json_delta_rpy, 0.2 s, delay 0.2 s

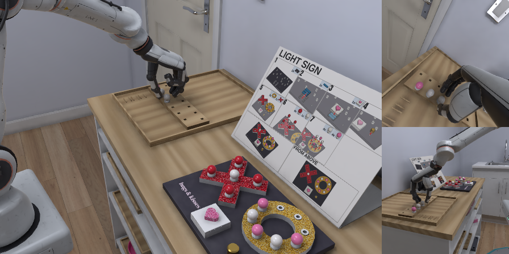R 665 195 56, 0 0 -100, 99 -16 0, 31, tips 21 41 176, 34 93 178, 9 92 178, -14 57 94, -30 55 85. Base. Camera 51 -742 639, 51 67 -54, 79 -61 0

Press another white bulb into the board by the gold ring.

{"arm": {"position": {"x": 0.3, "y": 0.8, "z": -1.7}}}
